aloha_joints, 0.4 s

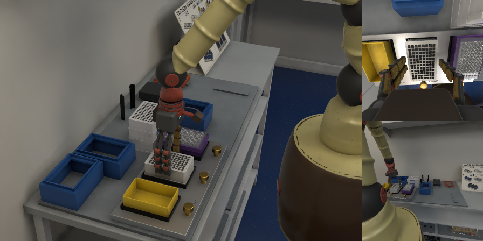R joints -8 11 35 97 0 36 23, 541 74 947, 0 0 -100, -26 -97 1, 95. Torso joints 262. Base. Camera 443 1133 1752, 5 -84 -53, -100 -8 3
[-0.143, 0.195, 0.614, 1.701, -0.005, 0.630, 0.409, 0.72, 0.262, 0.000, 0.000, 0.000]

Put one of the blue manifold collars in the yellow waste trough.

[-0.153, 0.202, 0.552, 1.639, -0.005, 0.749, 0.577, 0.98, 0.262, 0.000, 0.000, 0.000]
